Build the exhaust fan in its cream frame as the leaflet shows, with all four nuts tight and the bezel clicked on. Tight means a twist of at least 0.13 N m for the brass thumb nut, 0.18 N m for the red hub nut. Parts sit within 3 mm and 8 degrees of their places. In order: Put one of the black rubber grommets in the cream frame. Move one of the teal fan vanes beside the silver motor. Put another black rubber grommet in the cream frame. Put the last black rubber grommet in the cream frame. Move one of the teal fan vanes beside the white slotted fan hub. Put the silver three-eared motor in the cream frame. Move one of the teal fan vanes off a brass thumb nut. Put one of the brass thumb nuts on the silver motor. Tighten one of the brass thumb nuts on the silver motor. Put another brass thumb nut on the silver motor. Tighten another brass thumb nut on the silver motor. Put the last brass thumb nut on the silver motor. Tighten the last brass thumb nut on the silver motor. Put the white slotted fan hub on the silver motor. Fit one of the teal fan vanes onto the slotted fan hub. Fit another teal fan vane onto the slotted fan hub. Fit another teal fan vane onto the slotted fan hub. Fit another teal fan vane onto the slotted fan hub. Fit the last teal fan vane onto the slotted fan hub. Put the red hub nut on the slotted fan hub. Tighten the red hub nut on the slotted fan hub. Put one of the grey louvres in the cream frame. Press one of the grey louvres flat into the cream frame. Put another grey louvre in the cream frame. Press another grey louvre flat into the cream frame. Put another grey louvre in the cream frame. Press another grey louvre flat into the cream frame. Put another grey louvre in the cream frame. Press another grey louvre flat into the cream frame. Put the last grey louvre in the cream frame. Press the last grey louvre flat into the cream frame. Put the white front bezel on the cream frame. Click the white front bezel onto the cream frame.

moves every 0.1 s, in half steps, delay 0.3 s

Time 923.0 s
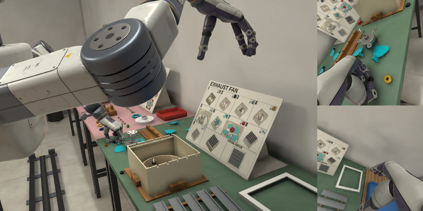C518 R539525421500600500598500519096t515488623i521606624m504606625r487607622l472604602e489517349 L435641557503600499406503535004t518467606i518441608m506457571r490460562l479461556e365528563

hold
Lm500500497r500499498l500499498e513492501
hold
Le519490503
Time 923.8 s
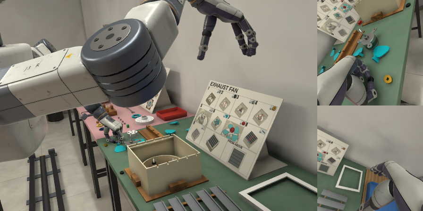C518 R539525421500600500598500519096t515488623i521606624m504606625r487607622l472604602e489517349 L435641557503600499406503535003t518467606i518441608m506456564r491460557l479459552e367526564

hold
Le515490502
Le521490503
hold
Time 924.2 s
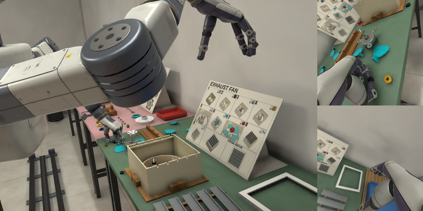C518 R539525421500600500598500519096t515488623i521606624m504606625r487607622l472604602e489517349 L435641556503600499406503535004t518467606i518441608m506455563r490458556l478458551e370525564

Le517492502
Le519488501
L500498500
L500488500
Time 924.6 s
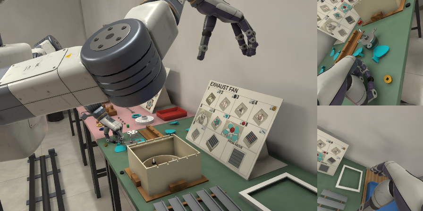C518 R539525421500600500598500519096t515488623i521606624m504606625r487607622l472604602e489517349 L435641556503600499406503535004t518467606i518441608m506455563r490457556l478458551e373523565

L506476492
L514466476
L528458456
L541452436
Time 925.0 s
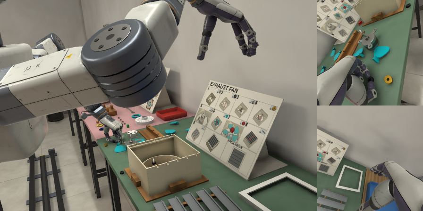C518 R539525422500600500598500519096t515488623i521606624m504606625r487607622l472604602e489517349 L435640556503600499406503535004t518467606i518441608m506455563r490457556l478458551e376521565

L552448420
L554446414
L556446413
L556446413
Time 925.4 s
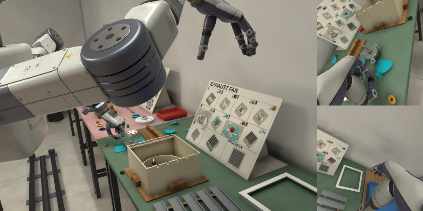C518 R539525422500600500598500519096t515488623i521606624m504606625r487607622l472604602e488517349 L441632547503600499406503535004t518467606i518441608m506455563r490457556l478458551e375516564

L557450411
L559454410
L561460408
L558466406
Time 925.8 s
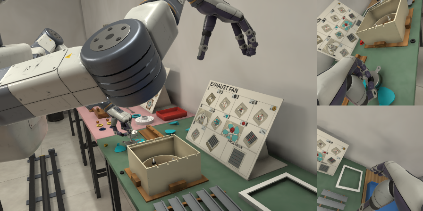C518 R539525421500600500598500519096t515488623i521606624m504606625r487607622l472604602e488517349 L452621530502600499406503535004t518467606i518441608m506455563r490457556l478458551e375516564

L558472406e506698490
L560476406
L564482403
L563490401
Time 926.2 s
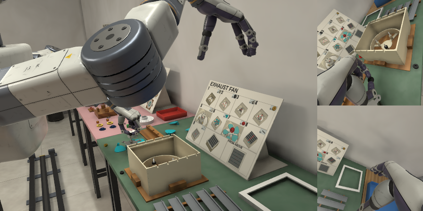C518 R539525421500600500598500519096t515488623i521606624m504606625r487607622l472604602e488517349 L464614512502600499406503535004t518467606i518441608m506455563r490457556l478458551e376534566

L565496399
L563500399
L561506401
L561510401
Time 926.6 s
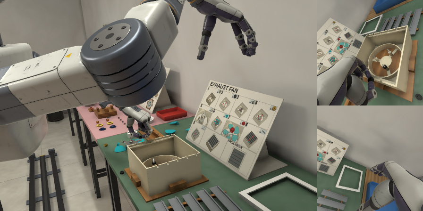C518 R539525422500600500598500519096t515488623i521606624m504606625r487607622l472604602e489517349 L476610493503600499406503535004t518467606i518441608m506455563r490457556l478458551e387571558

L556524411
L545550428
L529568453
L513566478500500500500
